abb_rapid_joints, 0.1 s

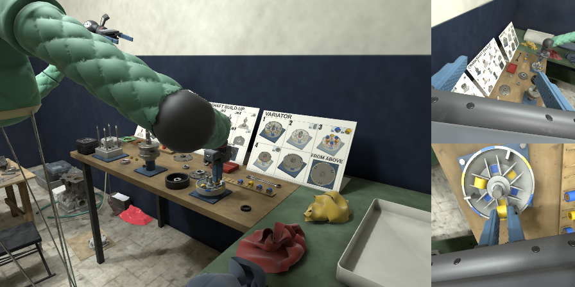R joints 24 63 -49 107 -119 76 -56, 614 -438 79, 0 4 -100, 100 4 0, 14. L joints 31 40 2 112 -79 78 -41, 743 321 601, 35 -89 -30, -94 -33 -13, 110. Torso joints 884. Base. Camera -144 -1101 534, 71 63 -30, 66 -75 -1
T_ROB_R: MoveAbsJ [23.6,62.8,-48.7,107.0,-119.3,76.4,-56.0], vmax, fine, tool0;
T_ROB_R: g_MoveTo 13.9;
T_ROB_L: MoveAbsJ [30.7,40.2,1.6,111.5,-79.4,78.1,-40.6], vmax, fine, tool0;
T_ROB_L: g_MoveTo 110.0;
Set_torso [884.1];
Set_base [0.0,0.0,0.0];

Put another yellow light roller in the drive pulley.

T_ROB_R: MoveAbsJ [23.0,62.7,-48.6,106.4,-118.9,75.0,-56.5], vmax, fine, tool0;
T_ROB_R: g_MoveTo 7.9;
